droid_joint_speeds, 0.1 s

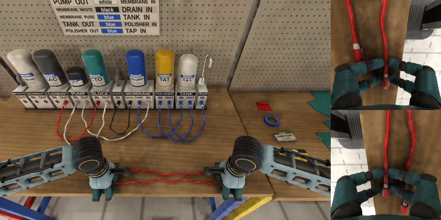R joints 45 64 -73 129 61 -84 65, 332 -209 -8, 0 0 -100, 100 -1 0, 4, tips 19 -10 109, 19 11 109, -19 14 109, -19 -14 109. L joints 47 61 -75 129 60 -85 67, 331 197 -8, 0 0 -100, -100 0 0, 4, tips 19 10 108, 19 -10 108, -19 -14 108, -19 14 108. Torso joints 707. Base. Head 0 45. Camera 132 0 570, 71 0 -71, 0 -100 0

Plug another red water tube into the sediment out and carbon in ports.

[0.00, -0.01, 0.00, -0.01, 0.00, 0.00, 0.00, 1.00, 0.000, 0.014, 0.000, 0.000, -0.015, 0.000, 0.000, 0.000, 0.000, 0.000, 0.000, 0.000, 0.00, 0.00, 0.00, -0.01, 0.00, 0.00, -0.01, 1.00, 0.000, -0.012, 0.001, 0.000, 0.013, 0.001, 0.000, 0.000, 0.000, 0.000, 0.000, 0.000, 0.000, 0.000, 0.000, 0.00, 0.00, 0.00]
